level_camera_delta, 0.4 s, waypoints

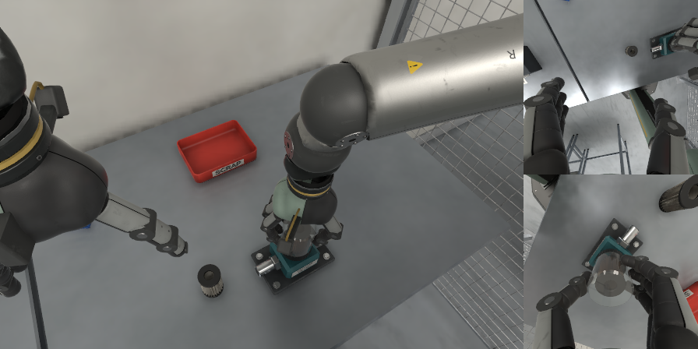R 69 516 261, 0 100 0, -95 0 31, 52, tips 0 -36 144, 23 23 146, 0 34 147, -23 26 146. L -155 303 132, 0 100 0, 99 0 12, 126, tips 0 76 145, 23 -74 147, 0 -74 147, -23 -74 147. Base. Camera 625, 1 80 60, 100 -1 0

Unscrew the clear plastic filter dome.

R499499500500432500485t500533489i500482494m500481496r500482495 L500500500500500500500 B500500500
